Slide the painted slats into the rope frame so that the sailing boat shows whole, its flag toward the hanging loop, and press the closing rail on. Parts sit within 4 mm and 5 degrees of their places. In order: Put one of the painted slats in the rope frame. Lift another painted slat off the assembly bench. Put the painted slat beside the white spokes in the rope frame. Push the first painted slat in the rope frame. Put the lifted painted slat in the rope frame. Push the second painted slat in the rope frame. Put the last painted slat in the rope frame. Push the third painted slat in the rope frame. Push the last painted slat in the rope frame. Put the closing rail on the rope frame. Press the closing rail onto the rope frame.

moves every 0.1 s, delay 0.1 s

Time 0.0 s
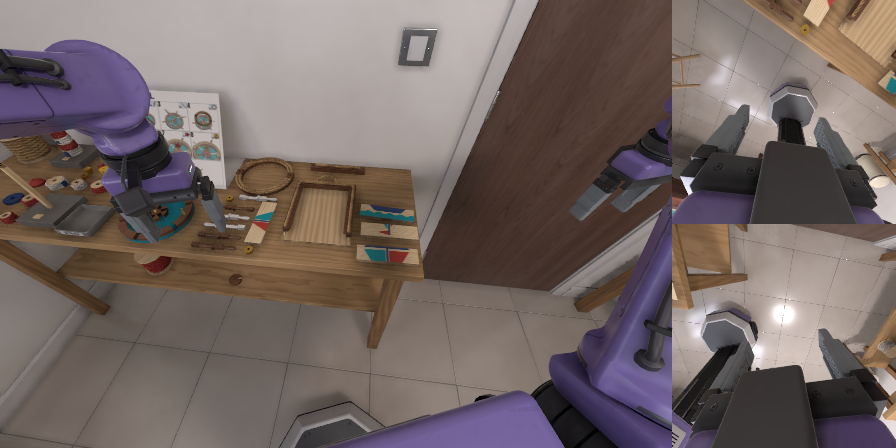C549 R633595341500600500598500521094e570517290 L439583318500600500597500522094e423506238

hold
B505500500
B518500500
B535500500
B547500500
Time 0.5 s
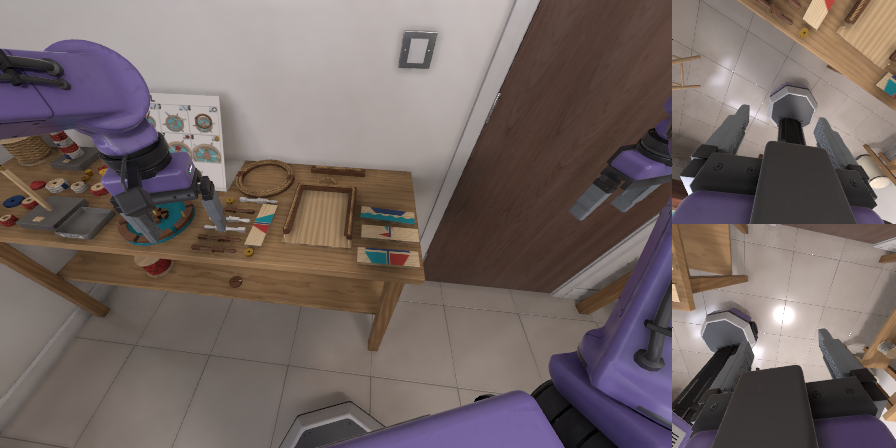C548 R633594342500600500598500521094e570517290 L439582319500600501597500522094e423507239

B552500500
B548500500
B536500499
B518500499
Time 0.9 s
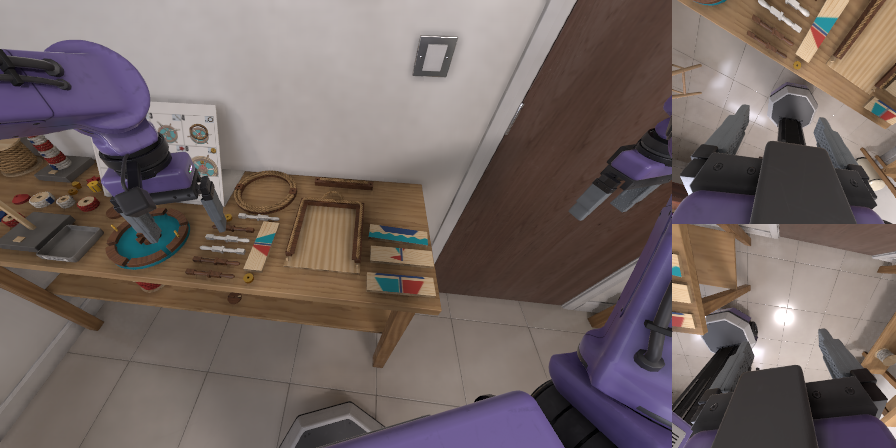C549 R633595340500600499598500521094e571516286 L439584318501600500597500522094e424506235

hold
hold
hold
hold
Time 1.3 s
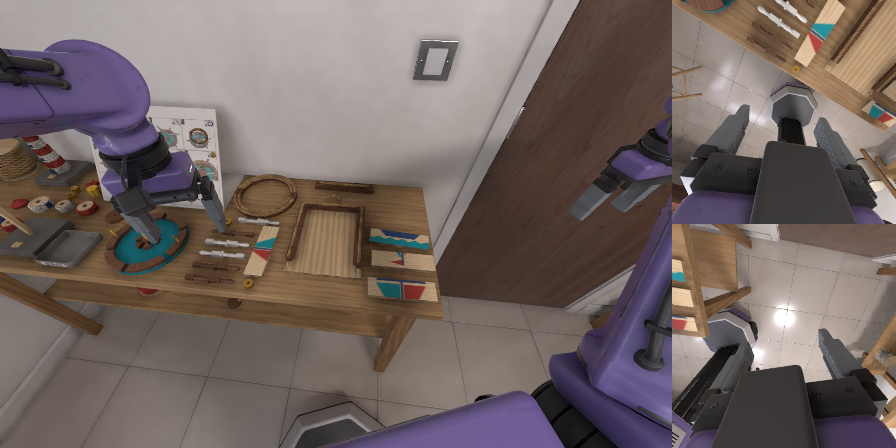C548 R633594341500600500598500521094e570517291 L439583318500600500597500522094e423507239

hold
hold
hold
R494500498500498500500
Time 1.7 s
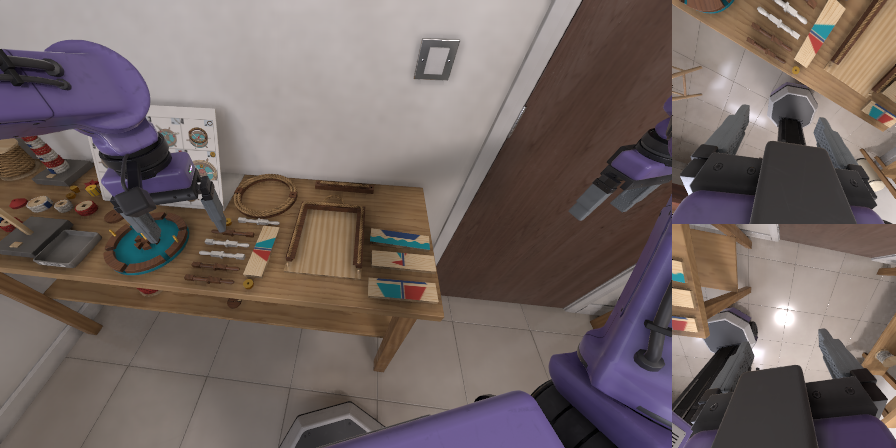C549 R633595341500600500598500521094e570517289 L439583318500600500597500522094e423506238

R486502499500495500495
R475504500500491500500
R466506500500488500500
R456508500500484500500
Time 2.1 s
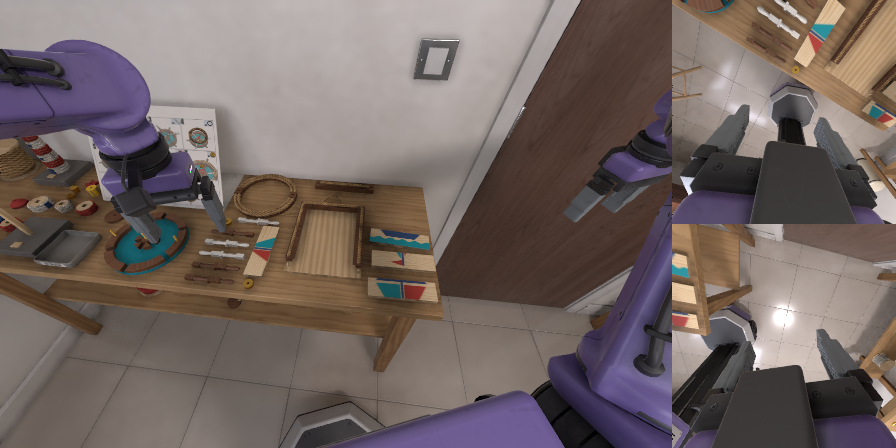C549 R628596341500600500596500527089e568516288 L439583318500600500597500522094e423506238

R448509501500481500496
R443511501500479500500e467492488
R441512501500479500497
R441514501500479500500
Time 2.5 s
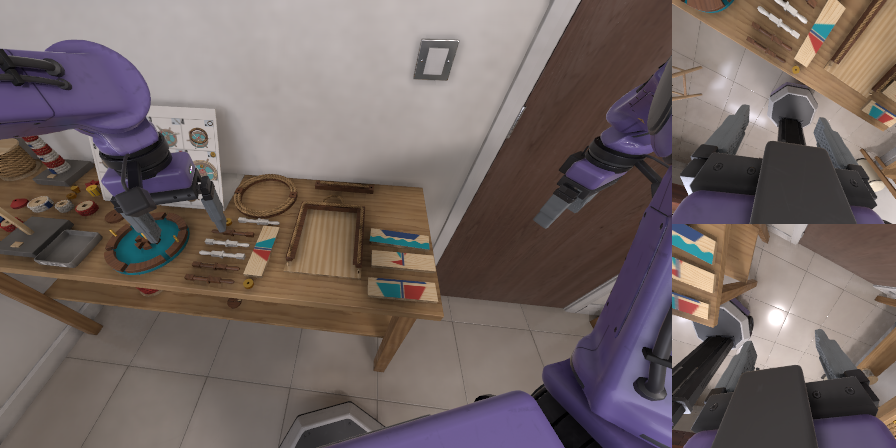C549 R612599341500600500589500547082e559513285 L439583318500600500597500522094e423506238

R441515501500478501500
R441516501500478501500
R441518502500478501496e476499490
R443520501499478500500
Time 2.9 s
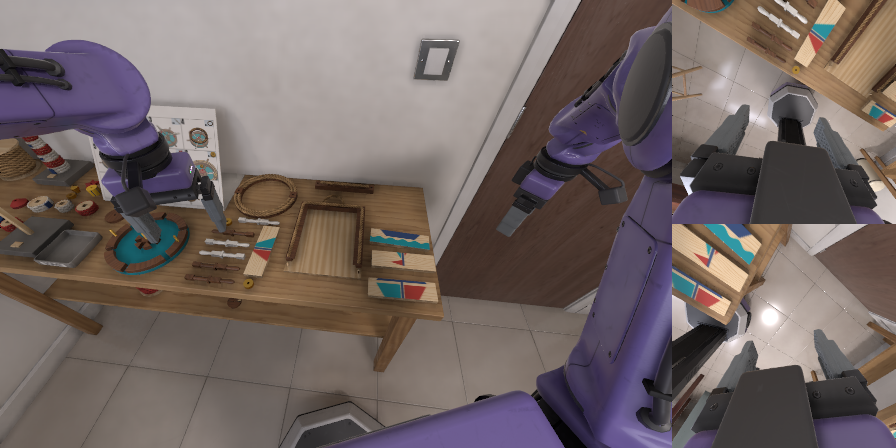C549 R592604342500600500575500567078e550511281 L439583318500600500597500522094e423506238

R444522501499478500497
R444523501500479500500
R445525501500479501500e483503497
R445527501500479501500
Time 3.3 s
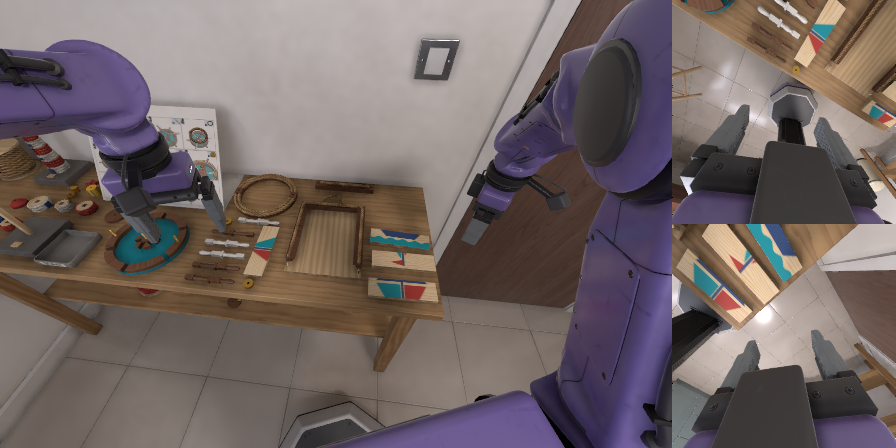C549 R574611342501600499556500583075e542511278 L439583318500600500597500522094e424506238

R446529502500478501496
R448532502500478501500
R452535502500478501497e499506511
R460535501500481501500
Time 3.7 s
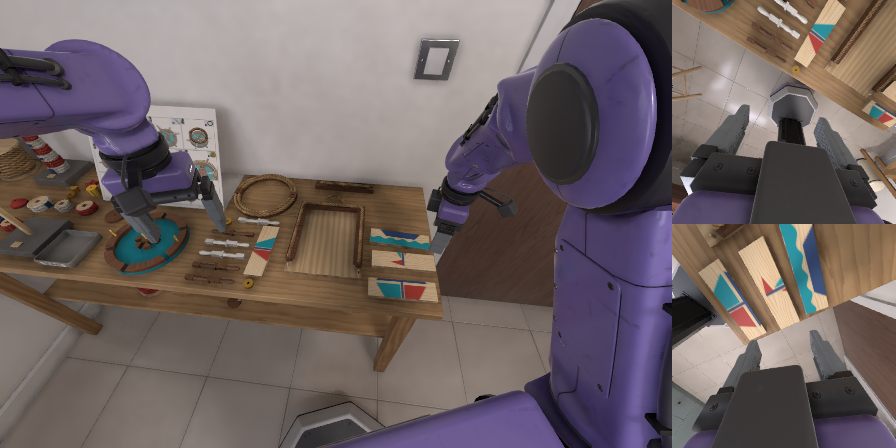C549 R557620343501600499535500594068e537513279 L439583318500600500597500522094e424506238

R468533501500483501500
R477527502500487500500
R484522502501490500500
R491513501
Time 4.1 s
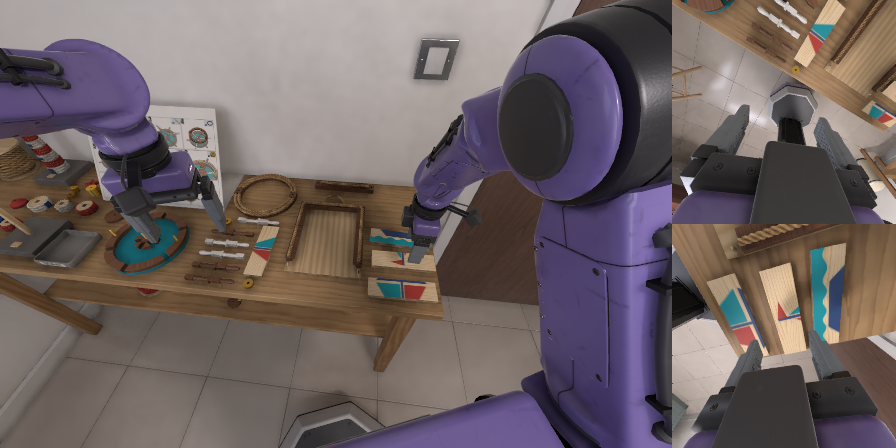C549 R546631343501600499517501599068e537516284 L439583318500600500597500522094e423506238

R496507500501497501503
R499502500
R500500500500500500495
R500500500500500500500
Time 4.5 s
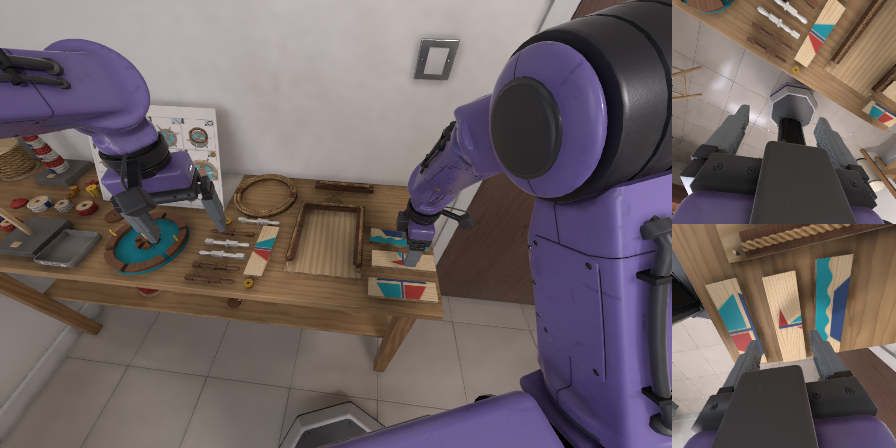C549 R545633344500600500513500599071e537517286 L439583318500600500597500522094e423506238

hold
hold
hold
hold
R501502502500500500495
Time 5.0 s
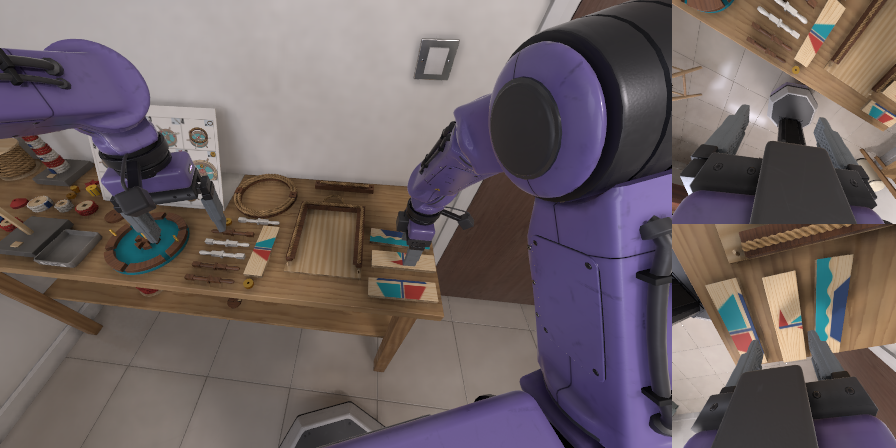C549 R545633344500600500513500599066e537517286 L439583318500600500597500522094e423506238

R501505503
R501510504
R501515504
R501518503
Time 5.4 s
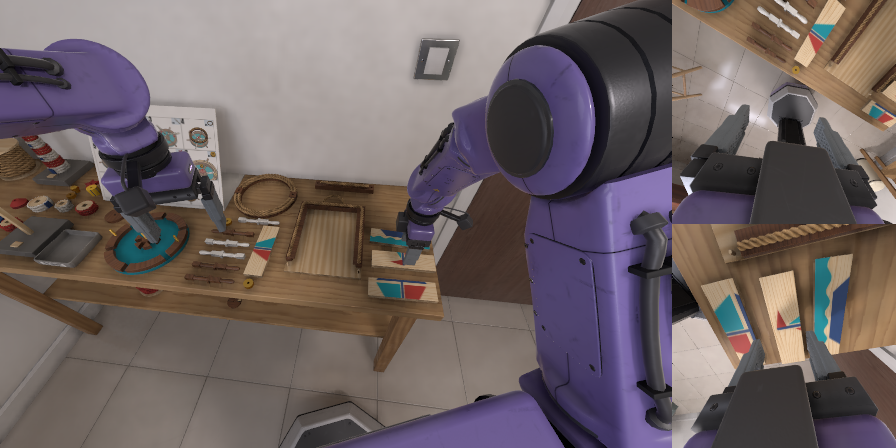C549 R545635345500600500513500599061e537518287 L439583318500600500597500522094e423506238

R500518503
R500516502500499500500
R500512501
hold
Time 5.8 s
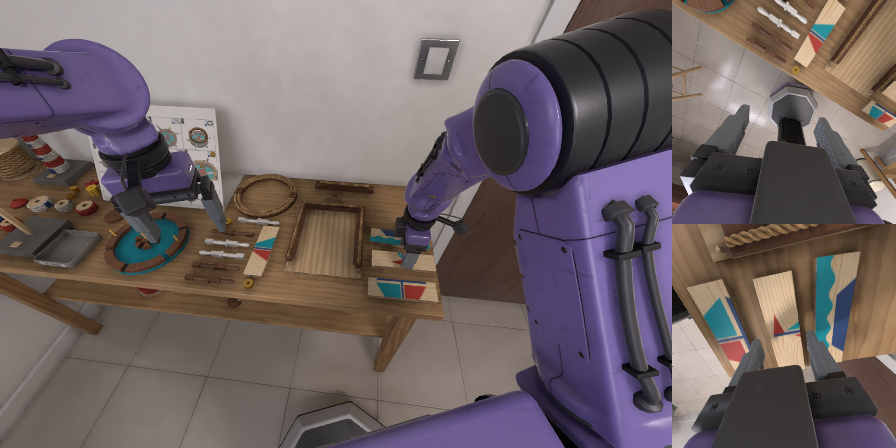C549 R545641345500600500512500599061e537521291 L439583318500600500597500522094e423506238

hold
hold
hold
R500501500
hold
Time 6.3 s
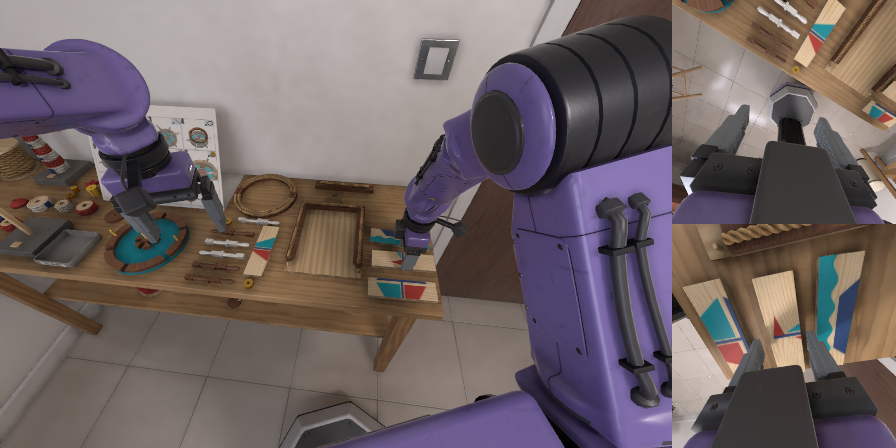C549 R545642345500600500512500599061e538522293 L439583318500600500597500522094e423506238

hold
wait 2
R500502500
R499504500
R499508501
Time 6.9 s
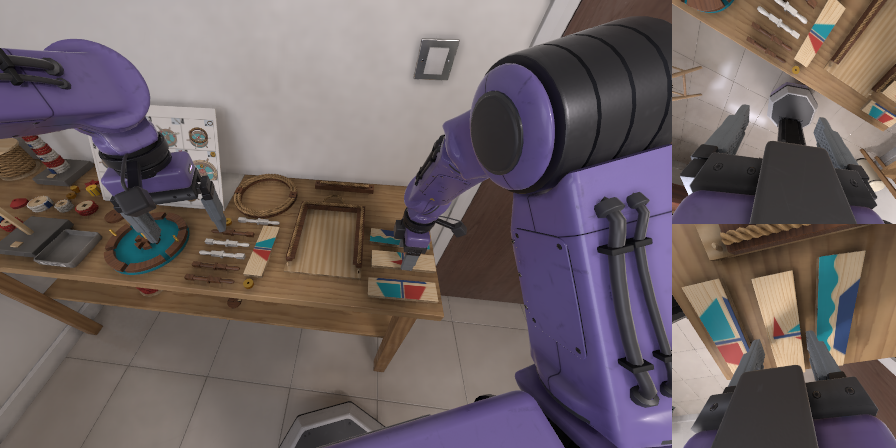C549 R545642345500600500512500599061e538522293 L439583318500600500597500522094e423506238

R498510501
R498512501
R498512501
R499511501
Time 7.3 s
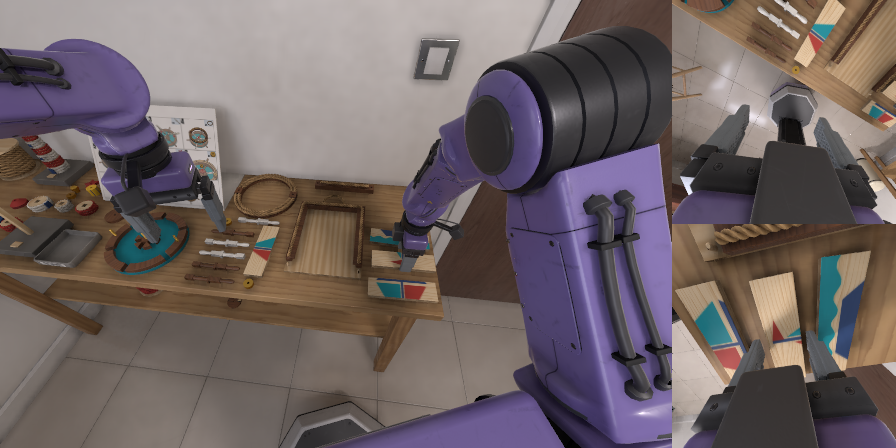C549 R545645346500600500512500599061e538523295 L439583318500600500597500522094e423506238

R499509501
hold
hold
hold
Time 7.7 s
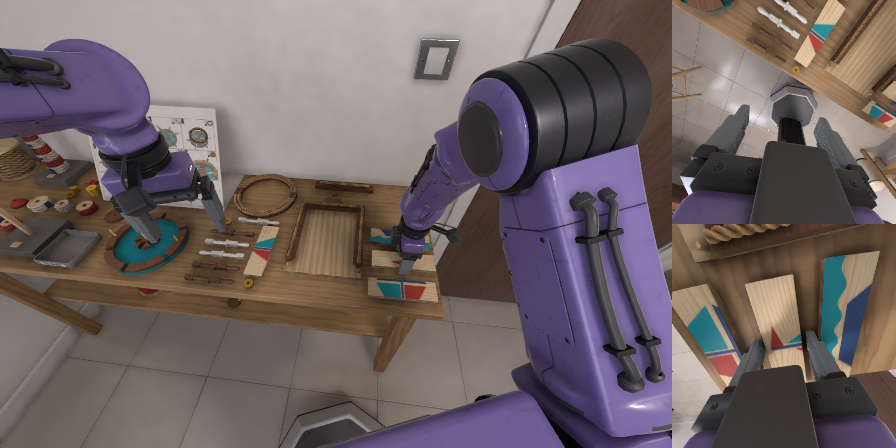C549 R544648346500600500512500599061e538525297 L439583318500600500597500522094e423506238

hold
R500500499500500500460
R500500500500500500460
R500500500500500500460
R500500500500500500490
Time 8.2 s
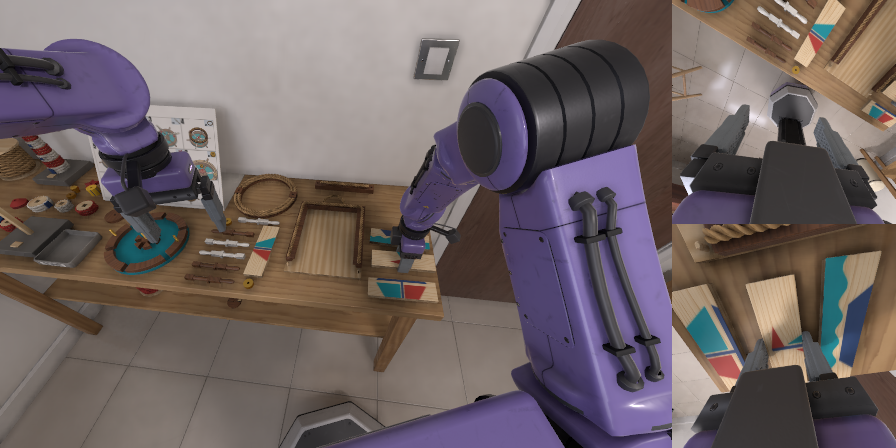C549 R544649346500600500512500599049e538525297 L439583318500600500597500522094e423506238

R500500500500500500490
R500500500500500500490
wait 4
R500494500
R500488500500501500500e496494492
R500482500500504500500
R499479499500509500500
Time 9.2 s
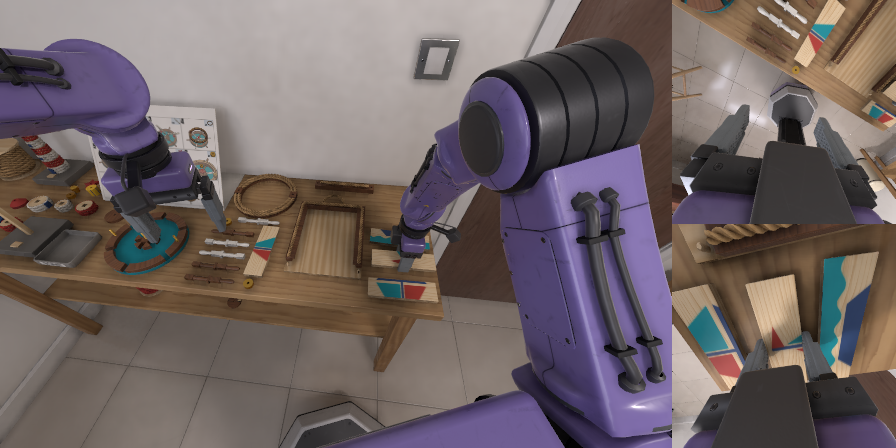C549 R544647346500600500512500599049e538525296 L439583318500600500597500522094e423506238

R497478499500515500500
R496479498500521500500
R494481498500524500500e497491487
R493485497500526500500e502491489
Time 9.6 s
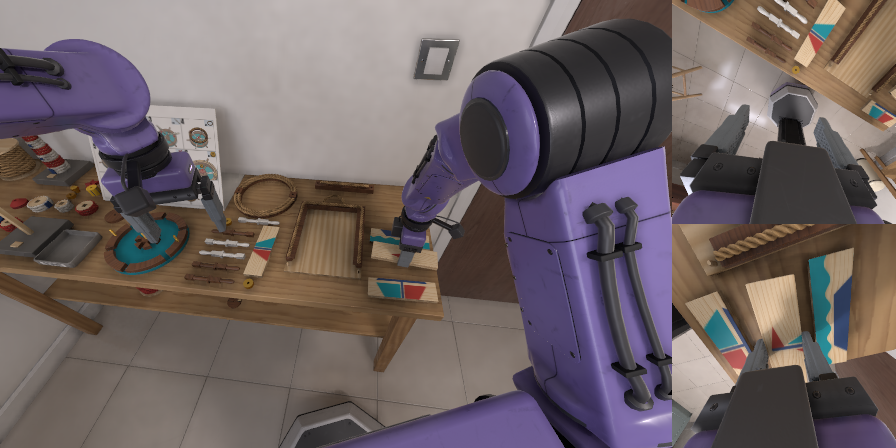C549 R544641346500600500526500597049e535522291 L439583318500600500597500522094e423506238

R490489496500526500500e503492491
R489492495500526500500e501494492
R487495494500526500500
R486497493499526500500e499496494
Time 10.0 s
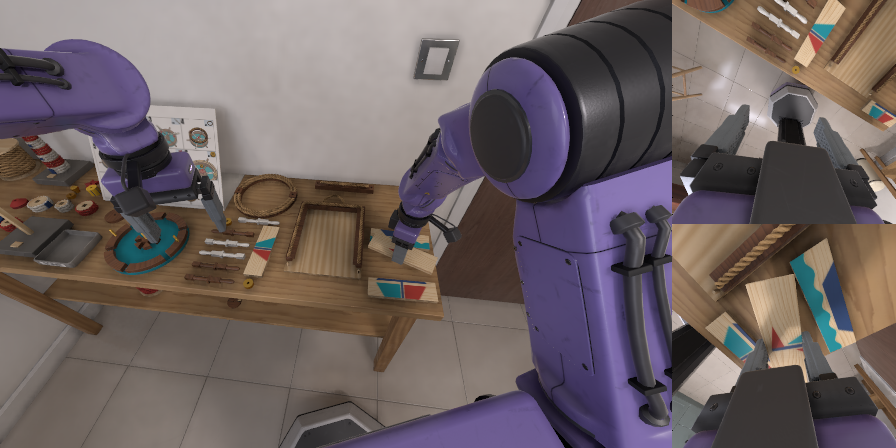C549 R541637345500600500552500585049e535519288 L439583318500600500597500522094e423506238

R484499492499526500500e501496496
R483499492500526501500e505496497
R482500493500526501500e501497496
R481500493500526500500e498498495
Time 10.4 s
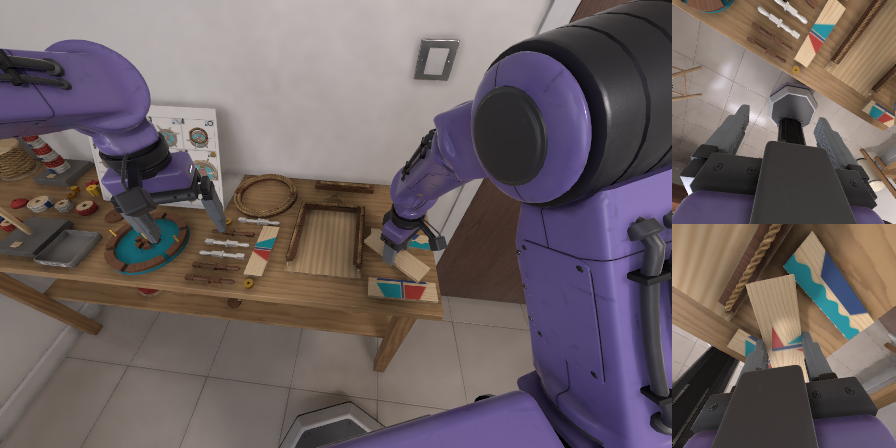C549 R536636342500600500575500566049e535518286 L439583318500600500597500522094e423506238

R480499493500526500500e497498495
R479499492500526500500e499498496
R479499492500526500500e500498497
R479500493500526501500e501498498
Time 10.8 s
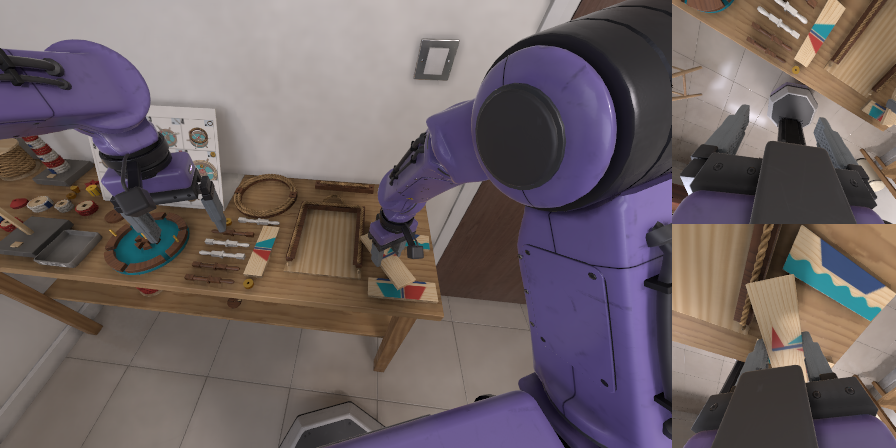C549 R530636340500600500591500542049e534517284 L439583318500600500597500522094e423506238

R479500494500526500500e500499498
R478500494500526500500e500500499
R477500493500526500500e499500499
R477500493500526501500e499500499
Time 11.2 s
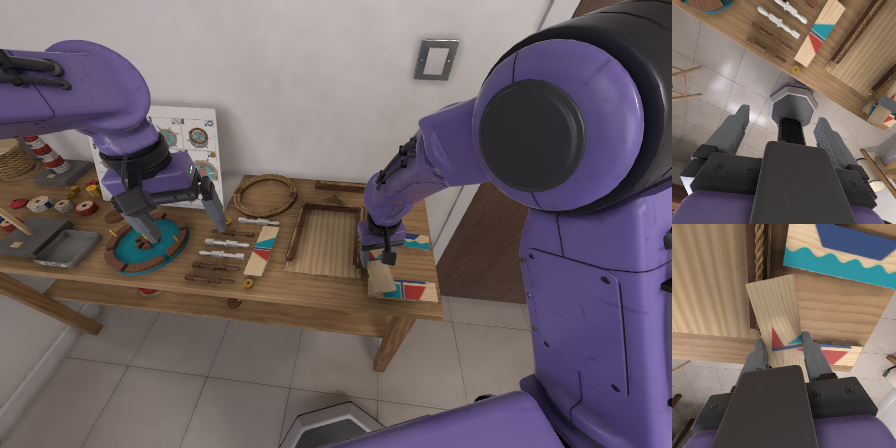C549 R523636338500600500599500514049e534517284 L439583318500600500597500522094e423506238

R478500494500526501500e499500500
R478499494500526501500e499501500
R478499495500526500500e499501501
R478499496500526500500e499502502
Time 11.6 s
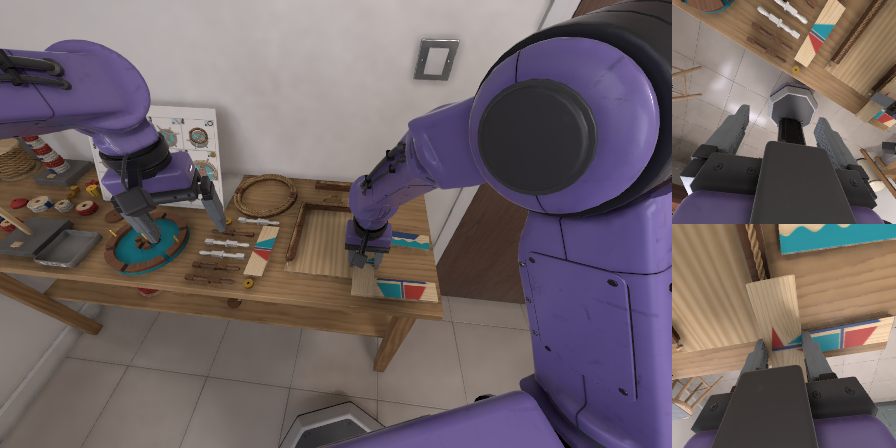C549 R516636335499600500599501484049e533517284 L439583318500600500597500522094e423506238

R478499497500526500500e499502503
R479500498500527500500e499503504
R479500498500527500500e498503504
R479500498500526501500e498504505
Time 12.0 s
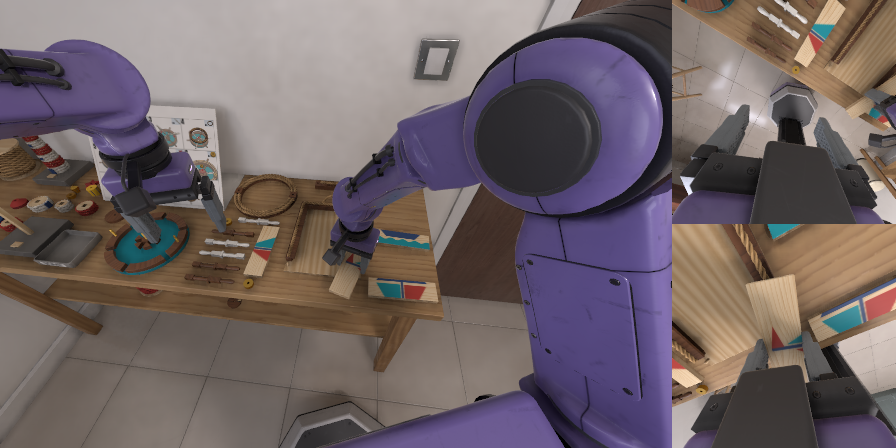C549 R509636334500600500590500456049e533518284 L439583318500600500597500522094e423506238

R480499498500526500500e499504505
R480500498500526500500e499504505
R482500499500526500500e499504506
R483500499500526501500e497504504
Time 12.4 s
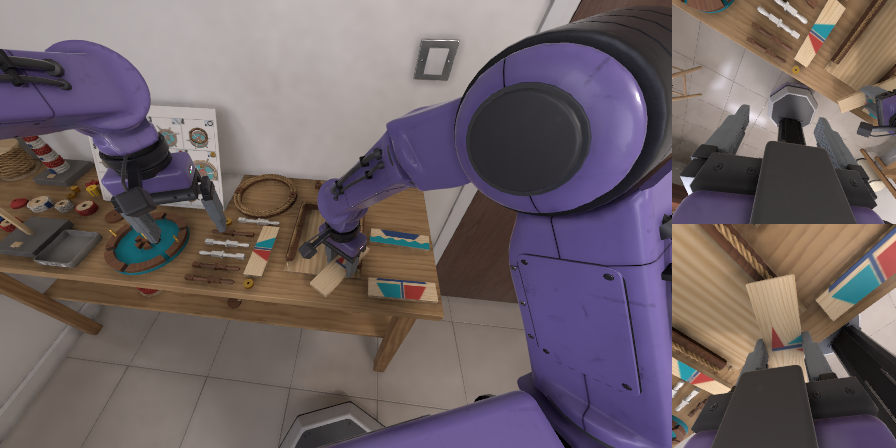C549 R502636334500600500573500432049e532519285 L439583318500600500597500522094e423506238

R484500500500526501500e497504503
R484500499500526500500e497504504
R485501500500526500500e499505506
R486502500500526500500e499505507
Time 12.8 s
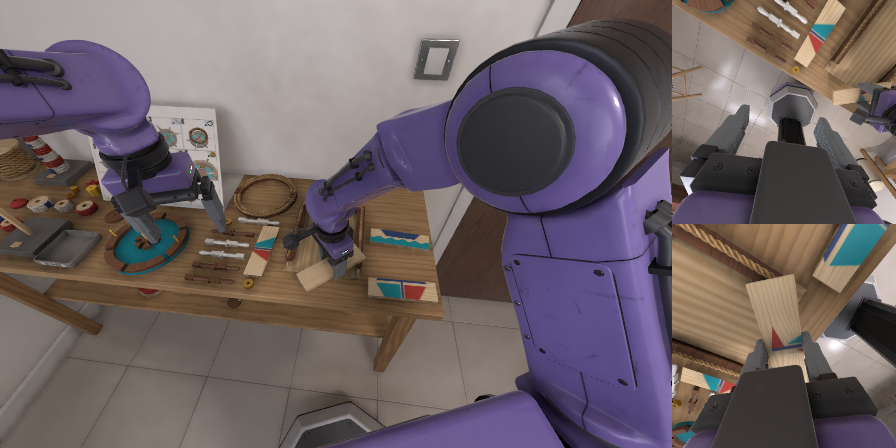C549 R497636333499600500551500414049e531520287 L439583318500600500597500522094e423506238

R487504500500526500500e497506506
R488505500500527500500e496506505
R490508500500527500500
R492510500500526500500
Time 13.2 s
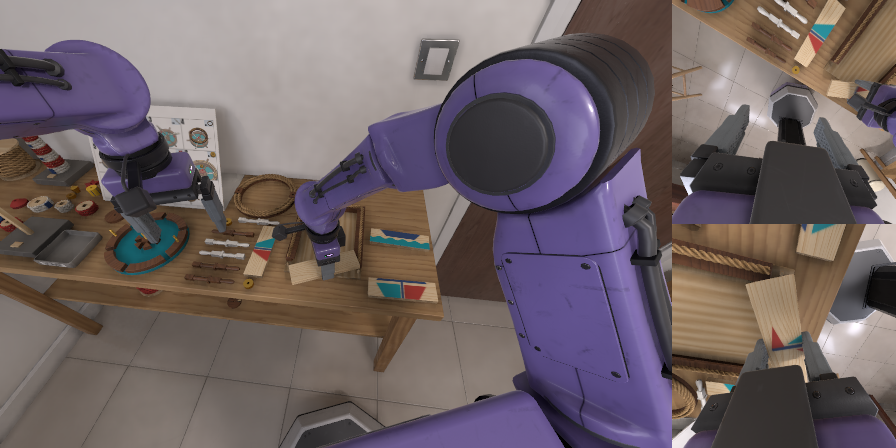C549 R492637333500600500523500403049e530522289 L439583318500600500597500522094e423506238

R494511501501522500500e491507503
R496512500501518500500
R498511500501513500500e498507507
R499509500500510500500
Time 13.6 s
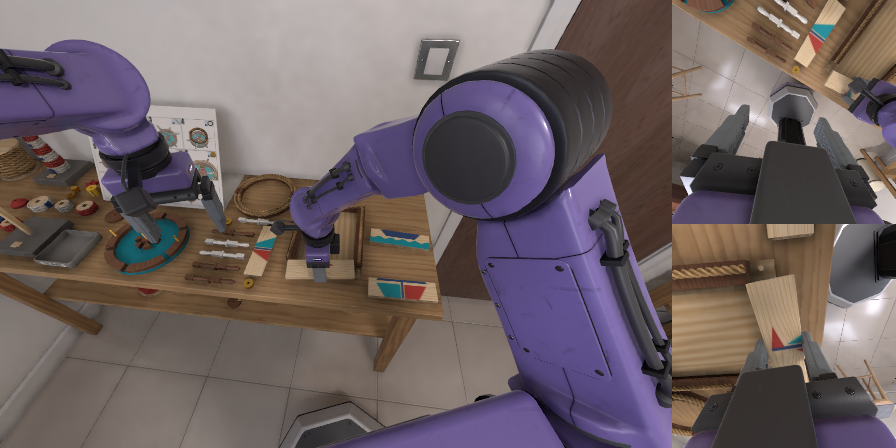C549 R490640333500600500497500400049e527524290 L439583318500600500597500522094e424506238

R500506500
hold
hold
hold
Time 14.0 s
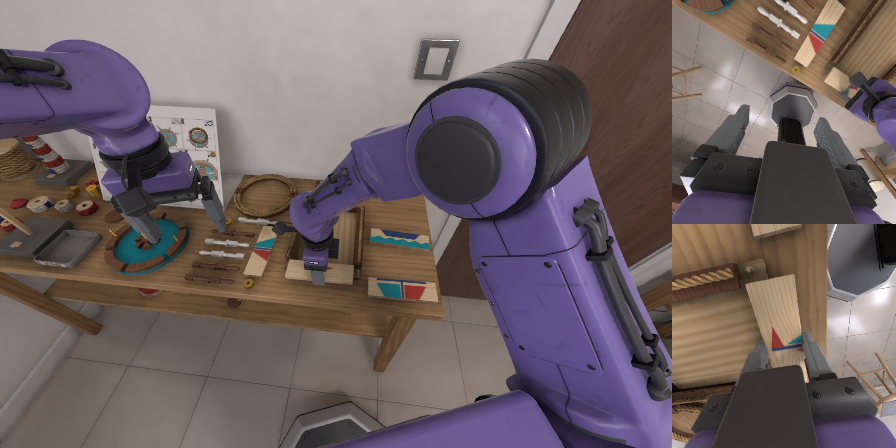C549 R490643333500600500488500401049e527526291 L439583318500600500597500522094e423506238

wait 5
R501501501
R502503502
R503507504
R504510504
R503511504
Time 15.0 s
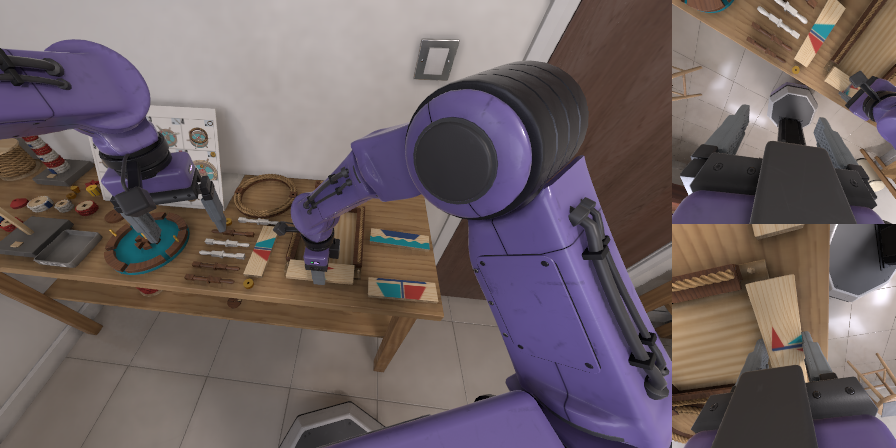C549 R490644334500600500488500401049e527526292 L439583318500600500597500522094e423506238

R502509502
hold
R500503500
hold
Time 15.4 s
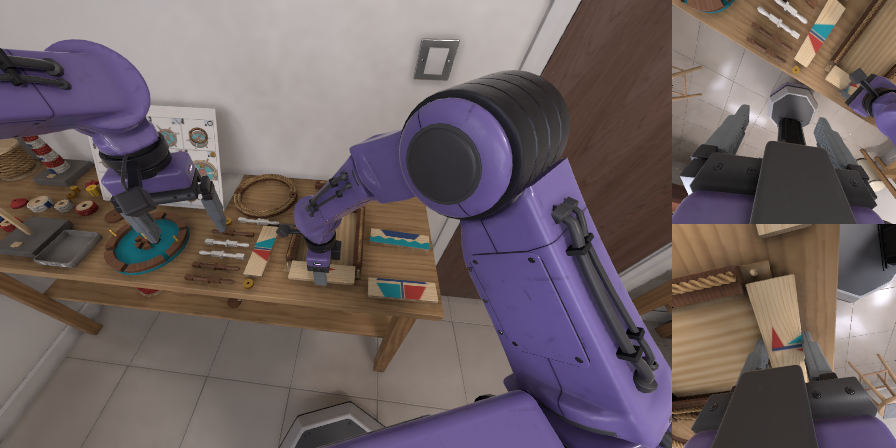C549 R491647335500600500488500401049e526528293 L439583318500600500597500522094e423506238

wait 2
R500501501
R501501503
R501501506
R502501509
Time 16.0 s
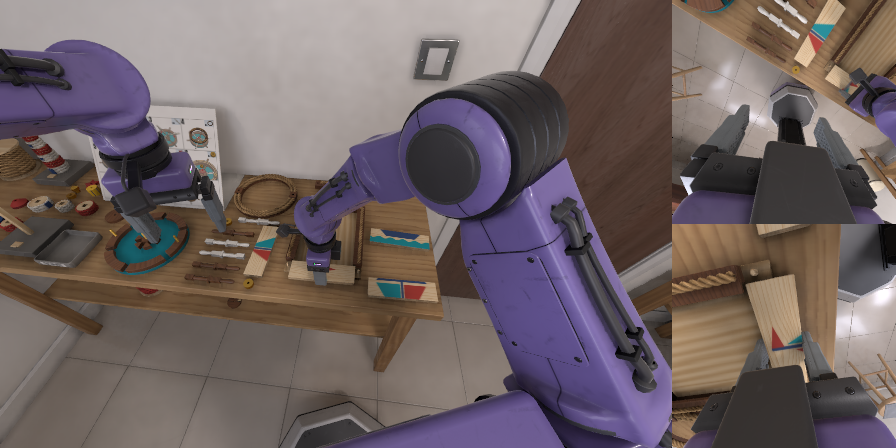C549 R491647335500600500488500401049e526528294 L439583318500600500597500522094e423507239

R502501512
R502500515
R502500517
R502500519
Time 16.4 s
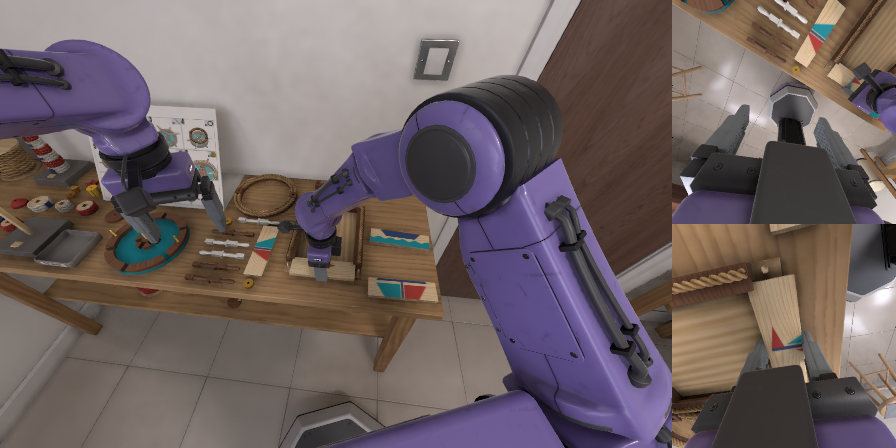C549 R491647338500600500488500401049e527529295 L439583318500600500597500522094e423506239

R502501520
R502501521
R502501520
R502500518
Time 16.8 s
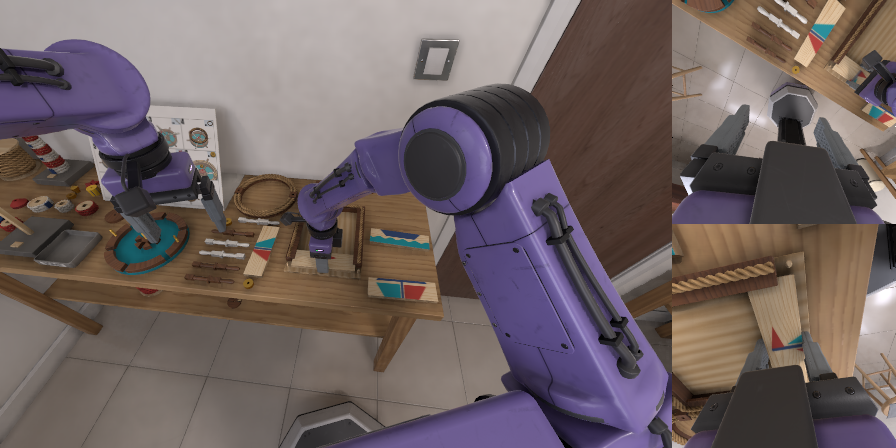C549 R492647345500600500488500401049e527532298 L439583318500600500597500522094e423506238

R502500516
R502500514
R502500510
R501500507
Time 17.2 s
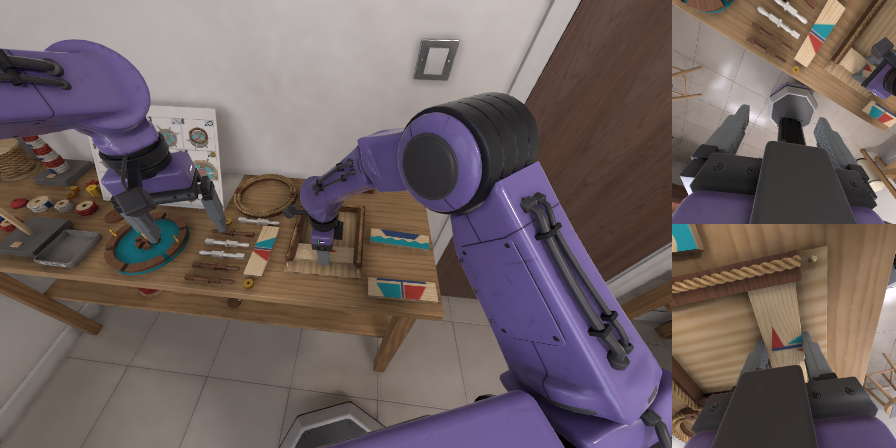C549 R493647350500600500488500401049e528535300 L439583318500600500597500522094e423506238

hold
hold
hold
hold
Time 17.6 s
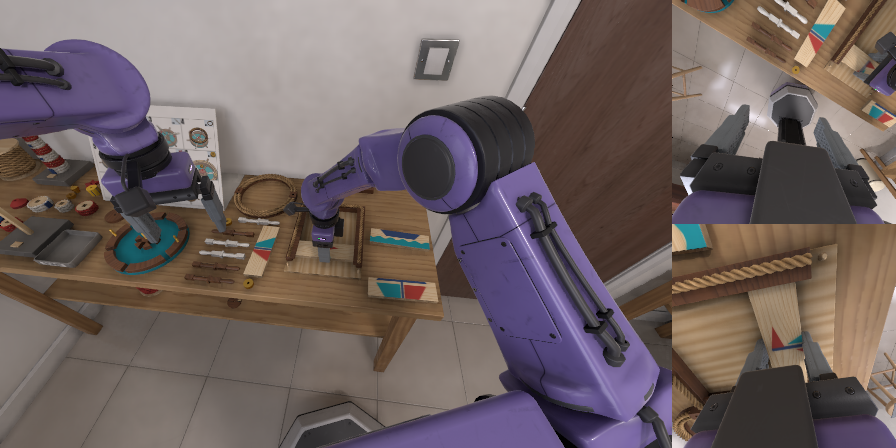C549 R493647352500600500488500401049e528535301 L439583318500600500597500522094e423506238

R500500500500500500515
R500500500500500500512
hold
hold
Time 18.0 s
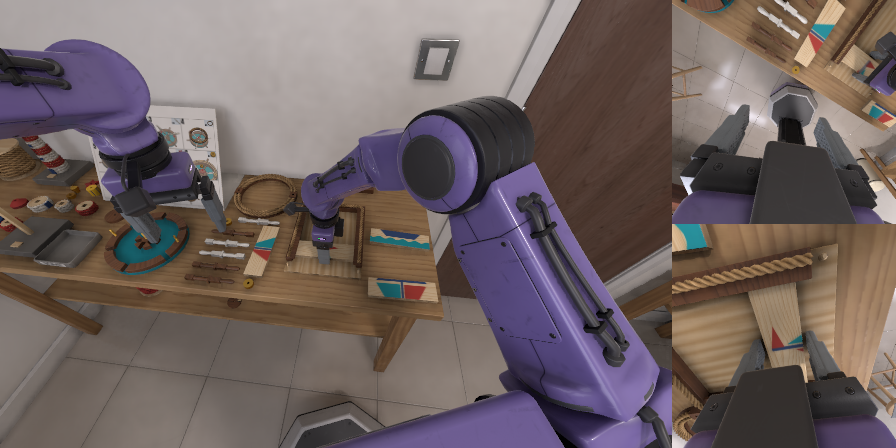C549 R493647352500600500488500401061e528535301 L439583318500600500597500522094e423506238

L500500500500500500496
R500497500 L500502503
R501492500 L501505506500501500496
R502486499 L502510511500502500500
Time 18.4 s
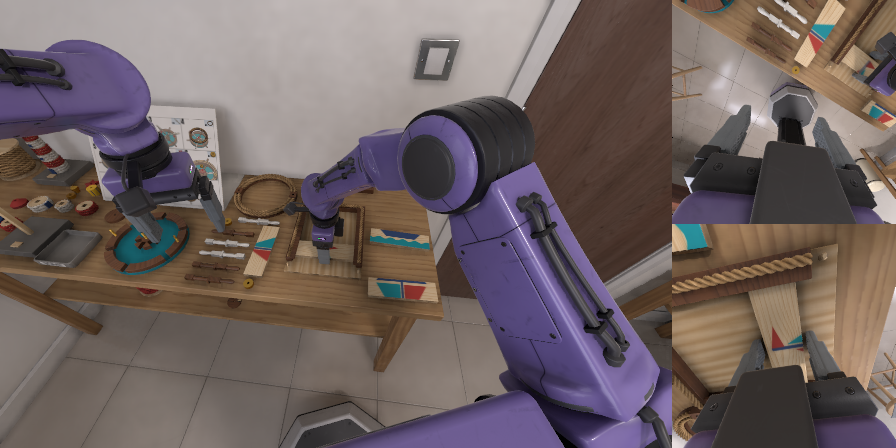C549 R493646352500600500488500401061e528535301 L439583319500600500597500522085e423507239

R504481498 L504513516500503500496
R508476495 L505518520500504500500
R513474492 L506522524500505500496
R521474486e520474486 L507527528500506500500
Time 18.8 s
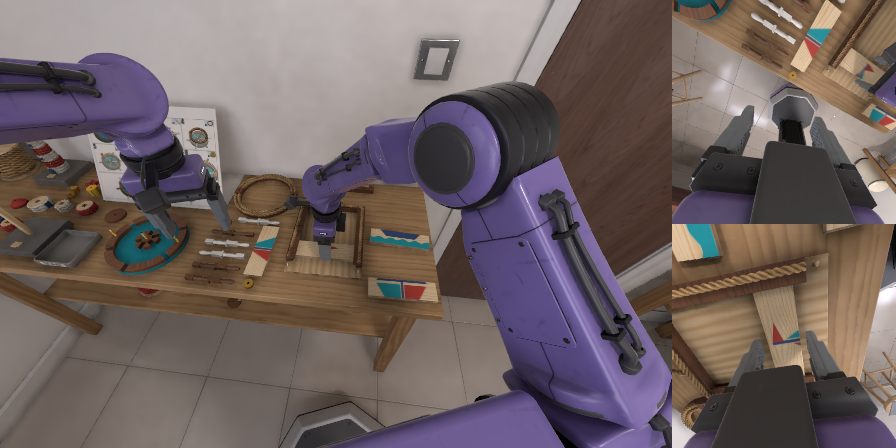C549 R494640351500600501488501401061e530532299 L440588324500600500598500519077e424508244

R528477481 L508530531501506500496
R534481477 L509533533501507500500
R538485476 L509534534501507500495
R539489476 L509536534501507500500
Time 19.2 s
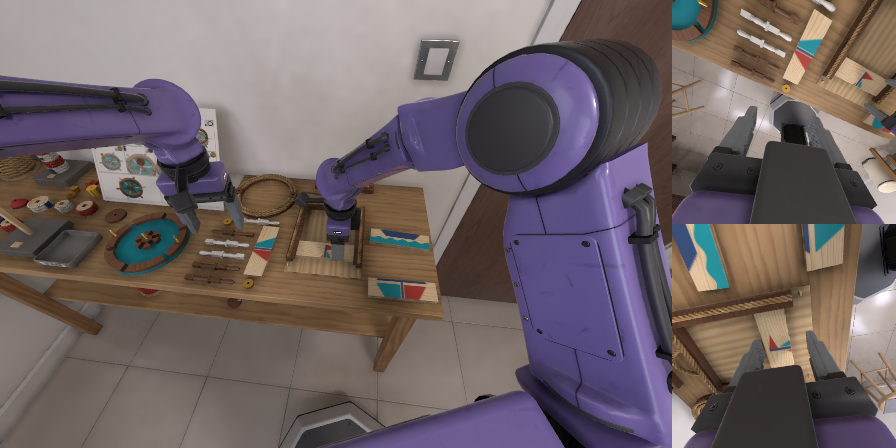C549 R503633345500600501488501401061e537523294 L443598334500600500599500512068e425513255

R540493476 L508537533501507500496
R541497476 L508538531501507500500
R542499476 L509540529501507500496
R543501477 L509541526501507500500
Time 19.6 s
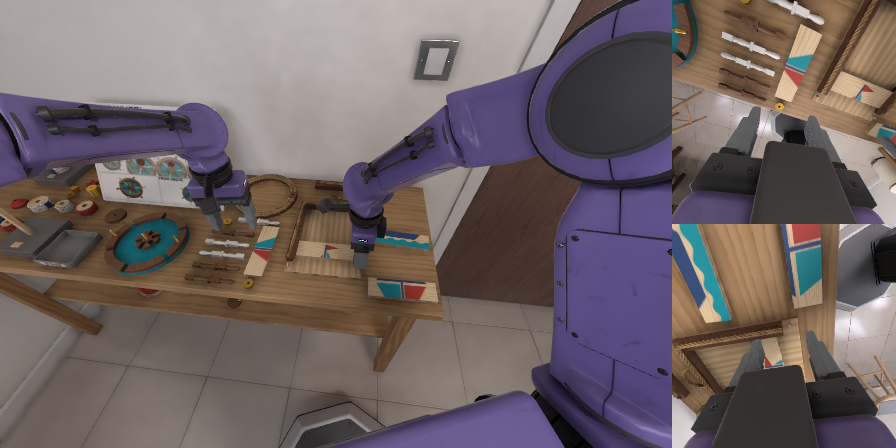C549 R518631337499600501488501401061e546515286 L446611345500600500600500503060e428523270

R542503477499499500500 L508544524501507500500
R541507478e525492491 L507545520501507500500
R539511478 L505546517501507500500
R535516480 L505544513501507500500
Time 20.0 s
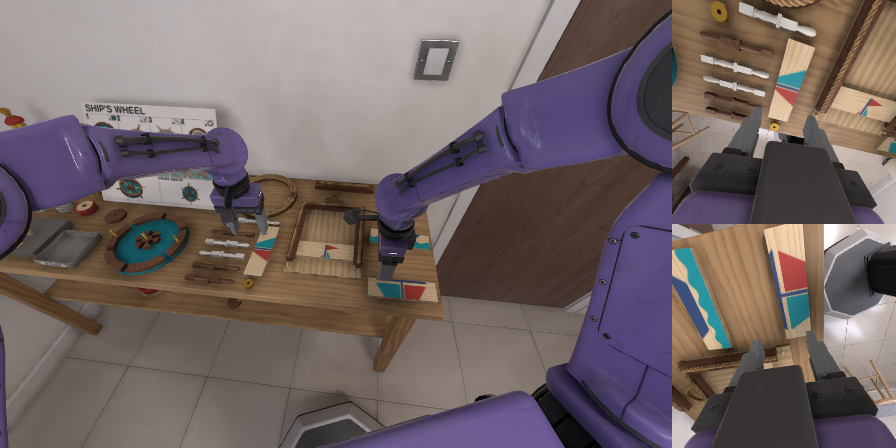C549 R530632330499600500489500401061e552512283 L448624351500600500600500496060e430530278

R530519483 L503541509501506500503
R522520487 L502535505500505500500
R516520491 L500530503500504500500
R510518494 L501523501500503500495
